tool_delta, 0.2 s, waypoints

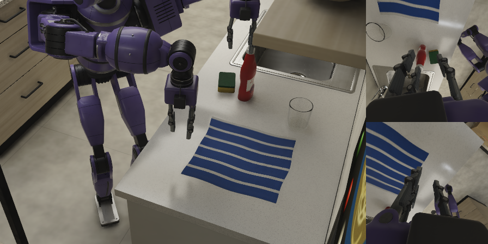R -1 918 1056, -1 100 0, -99 -1 10, 38. L 196 801 1342, 0 100 0, -100 0 5, 54. Camera 1068, 0 65 76, 100 0 0

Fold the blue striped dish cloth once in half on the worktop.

R518480541501501518500 L538526526500501514484
